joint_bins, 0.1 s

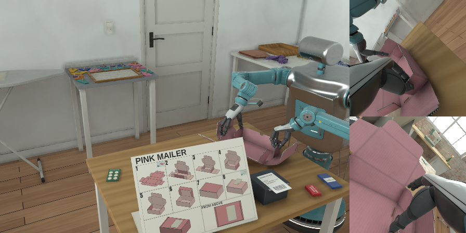R joints 105 20 -81 83 57 -81 62, 663 -70 99, -4 0 -100, 100 1 -4, 96, tips 15 -12 123, 21 104 125, 4 106 125. L joints 88 48 -69 116 79 -63 -14, 526 113 58, 19 4 -98, -24 97 0, 0, tips 14 -41 124, 17 -53 125, 4 -53 124. Torso joints 148. Base. Camera 1643 997 801, -47 -78 -41, -86 51 1

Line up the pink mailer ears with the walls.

127 128 128 128 127 127 131 255 128 128 128 128 128 128 128 128 128 128 128 128 128 128 128 128 0 128 128 128 128 128 128 128 128 128 128 128 128 128
